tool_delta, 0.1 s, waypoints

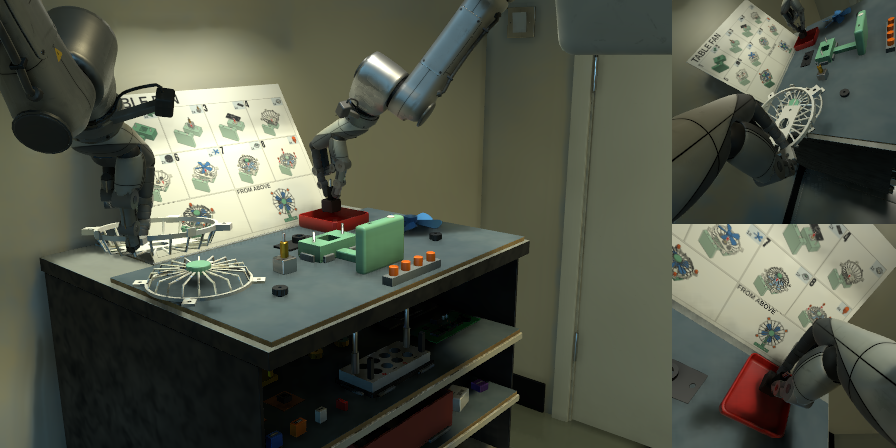R -15 268 1306, 0 100 0, -71 0 70, 1, tips 16 38 134, 17 62 135, 7 49 68, -11 46 60. L -237 214 800, 0 100 0, 1 0 -100, 7, tips 16 -34 134, 17 -66 136, 7 -48 67, -11 -47 60. Camera 346, 0 25 97, 100 2 0

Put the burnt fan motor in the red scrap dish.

R500500519500501501499t501514495i502487495m500500500r500499501 L500500500500501500493t502481494i503520493m500500501r500500500
